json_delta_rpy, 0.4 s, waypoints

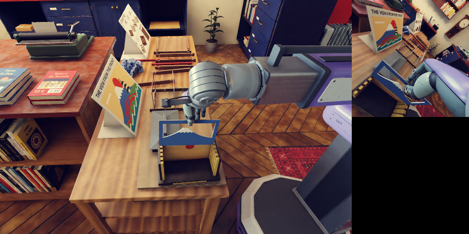R 626 -155 252, -2 3 -100, -15 -99 -2, 0, tips 15 40 122, 21 54 121, 4 54 123, -13 55 119, -28 51 106. Base. Camera 781 266 680, -19 -71 -68, -96 27 -1

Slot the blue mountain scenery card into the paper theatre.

{"arm": {"position": {"x": -8.2, "y": 0.4, "z": -12.1}, "rotation": {"roll": -0.1, "pitch": -0.8, "yaw": 0.0}, "thumb": {"thumb_x": -0.6, "thumb_y": 5.2, "thumb_z": -2.2}, "index": {"index_x": -0.7, "index_y": -3.2, "index_z": -1.0}, "middle": {"middle_x": 0.2, "middle_y": -2.4, "middle_z": -1.0}, "ring": {"ring_x": 0.4, "ring_y": -0.3, "ring_z": 0.2}, "little": {"little_x": 0.2, "little_y": 0.8, "little_z": 0.3}}, "base": {"forward": 0.3, "left": 0.2, "turn_left": 0.0}}
